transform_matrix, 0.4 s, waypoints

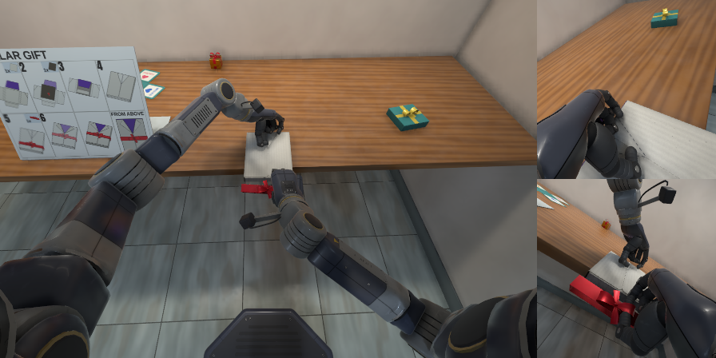R 471 -18 10, 43 13 -89, 90 4 44, 2, tips 18 34 106, 18 57 108, 6 45 63, -10 43 55, -22 42 51. L 656 -18 16, -24 -29 -93, -77 64 0, 31, tips 15 -15 108, 16 -79 108, 6 -44 74, -10 -41 66, -21 -39 60. Base. Head 0 54. Camera 105 0 559, 59 0 -81, 0 -100 0
right matrix: -0.091 0.896 0.434 0.471 0.990 0.035 0.134 -0.018 0.105 0.442 -0.891 0.010; gripper: 0.002; thumb: 0.018 0.034 0.106; index: 0.018 0.057 0.108; middle: 0.006 0.045 0.063; ring: -0.010 0.043 0.055; little: -0.022 0.042 0.051
left matrix: -0.591 -0.771 -0.239 0.656 -0.713 0.637 -0.293 -0.018 0.377 -0.003 -0.926 0.016; gripper: 0.031; thumb: 0.015 -0.015 0.108; index: 0.016 -0.079 0.108; middle: 0.006 -0.044 0.074; ring: -0.010 -0.041 0.066; little: -0.021 -0.039 0.060
base: 0.000 0.000 0.000
head: -0.003 0.940

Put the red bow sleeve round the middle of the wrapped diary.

right matrix: -0.089 0.894 0.439 0.482 0.990 0.032 0.137 -0.018 0.109 0.447 -0.888 0.011; gripper: 0.000; thumb: 0.019 0.043 0.102; index: 0.021 0.046 0.102; ring: -0.011 0.044 0.055; little: -0.021 0.041 0.051
left matrix: -0.590 -0.771 -0.240 0.655 -0.713 0.637 -0.292 -0.017 0.378 -0.001 -0.926 0.010; thumb: 0.014 -0.014 0.109; index: 0.016 -0.078 0.108; middle: 0.006 -0.044 0.073; little: -0.022 -0.039 0.060
